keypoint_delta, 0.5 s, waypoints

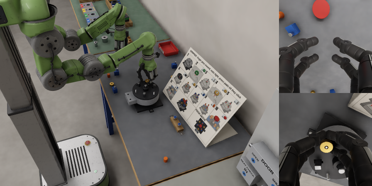R 41 912 1040, 2 100 0, 75 -1 -66, 0, tips 19 -4 145, 18 7 144, -18 16 149, -18 -31 150. L -116 895 1297, 0 100 0, 22 0 97, 25, tips 19 21 147, 18 -20 146, -18 -21 147, -18 21 146. Base. Camera 1012, 0 70 72, 100 1 0

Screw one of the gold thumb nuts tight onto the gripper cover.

R497503496513500505479500492t500504499i500493498m500481493r500524493 L500499498500500505498500496t500500500i500500500m500500500r500500500 B499500500
